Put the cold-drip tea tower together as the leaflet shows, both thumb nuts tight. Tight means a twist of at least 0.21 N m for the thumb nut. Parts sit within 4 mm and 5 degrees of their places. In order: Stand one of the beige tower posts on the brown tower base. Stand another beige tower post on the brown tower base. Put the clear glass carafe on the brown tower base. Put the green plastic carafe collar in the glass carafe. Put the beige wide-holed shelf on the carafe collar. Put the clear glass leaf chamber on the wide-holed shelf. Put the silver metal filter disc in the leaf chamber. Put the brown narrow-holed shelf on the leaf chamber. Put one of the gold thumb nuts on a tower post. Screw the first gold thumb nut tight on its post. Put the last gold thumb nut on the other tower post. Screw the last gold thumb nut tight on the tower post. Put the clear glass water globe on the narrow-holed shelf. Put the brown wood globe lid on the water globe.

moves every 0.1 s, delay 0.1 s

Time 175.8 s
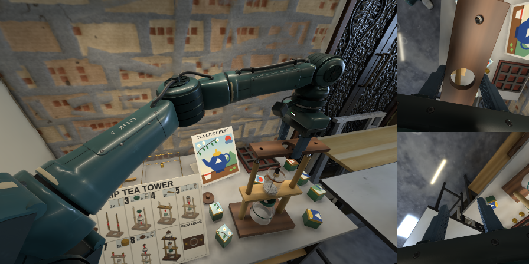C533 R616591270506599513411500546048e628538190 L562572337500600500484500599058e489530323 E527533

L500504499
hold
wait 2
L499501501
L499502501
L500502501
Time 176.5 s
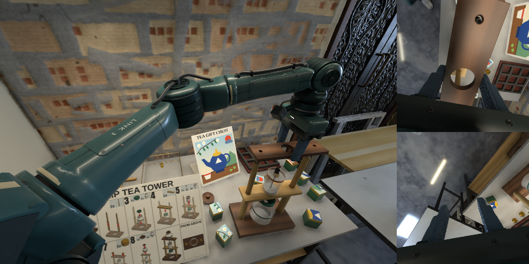C533 R616591270506599513411499546048e628538190 L562574337500600500484500599058e489531324 E527533

L500502501
L500502501
L500502501e499498500
Le499498500
L500500500
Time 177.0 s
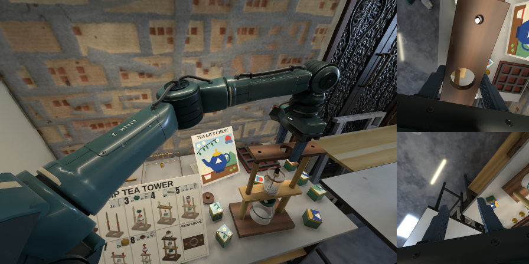C533 R616591270506599513411500546048e628538190 L562576337500600500484500599058e489531324 E527533

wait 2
L500500500
L500501500
L500502500
L500502500
L500502500
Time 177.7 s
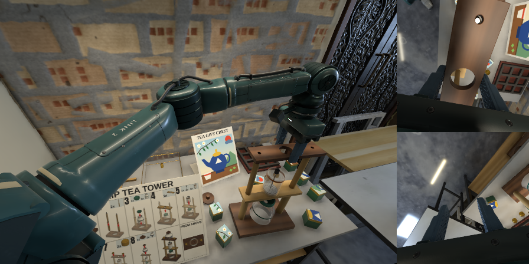C533 R616591270506599513411500546048e628539190 L562577337500600500484500599058e489532324 E527533

L500502501
L500502500
L500502500
L500502500
hold
